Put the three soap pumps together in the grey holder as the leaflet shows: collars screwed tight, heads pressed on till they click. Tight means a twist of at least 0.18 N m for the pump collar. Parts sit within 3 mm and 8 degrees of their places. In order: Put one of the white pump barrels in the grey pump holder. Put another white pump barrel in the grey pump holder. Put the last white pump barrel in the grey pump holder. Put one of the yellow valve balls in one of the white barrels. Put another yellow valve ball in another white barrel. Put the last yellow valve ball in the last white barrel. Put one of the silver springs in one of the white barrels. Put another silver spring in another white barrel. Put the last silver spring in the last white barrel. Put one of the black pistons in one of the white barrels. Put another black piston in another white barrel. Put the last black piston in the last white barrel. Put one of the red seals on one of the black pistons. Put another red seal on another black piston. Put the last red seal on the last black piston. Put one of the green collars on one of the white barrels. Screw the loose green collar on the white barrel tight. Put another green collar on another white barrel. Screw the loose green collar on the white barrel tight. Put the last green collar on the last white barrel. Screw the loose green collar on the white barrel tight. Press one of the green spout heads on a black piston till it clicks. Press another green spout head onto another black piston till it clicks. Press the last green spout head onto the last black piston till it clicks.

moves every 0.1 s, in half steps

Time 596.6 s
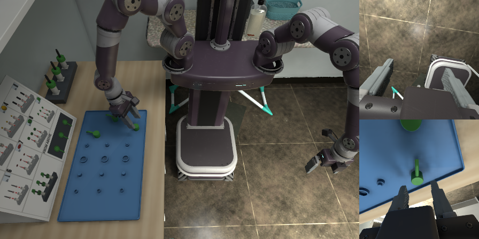C554 R456696390532594490532500595044e464580418 L640716349500600500400500500094e622603388

hold
hold
Re494508494 Le494504494
R502498504e496508496 L502506502e494510494
Re500512500 L502516502e494520494
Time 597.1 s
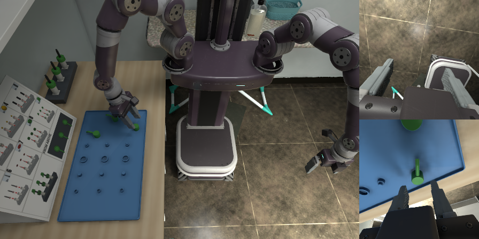C554 R456696390533594489532500595044e464580418 L640716349500600500400500500094e622604388

Re504516502 L502524502e494526494
R502500500e504518502 L502524502e494526494
Re502516498 L502518502e494522496
Le494512494
R502500504e492508492 Le494504494
